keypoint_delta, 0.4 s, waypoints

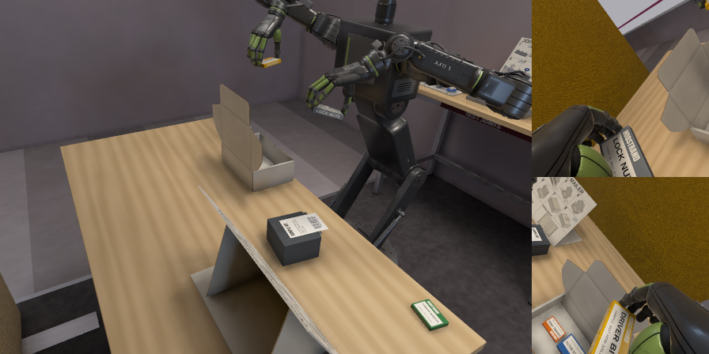R 17 331 1262, 0 100 -2, -63 -1 -77, 85, tips 15 -1 124, 21 99 125, 4 99 125, -13 93 121, -28 93 108. L 176 368 943, -26 97 0, 97 26 1, 80, tips 15 0 125, 21 -95 126, 4 -95 125, -13 -95 121, -27 -91 108. Base. Camera 729, 2 53 85, 100 -3 0

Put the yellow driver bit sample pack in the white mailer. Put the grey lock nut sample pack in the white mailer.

R502499499489501489507501511t500521500i500486502m500491501r500500500l501501500 L501500498485496502513503502t498480501i499509501m501506500r500504500l500498500 B500464500
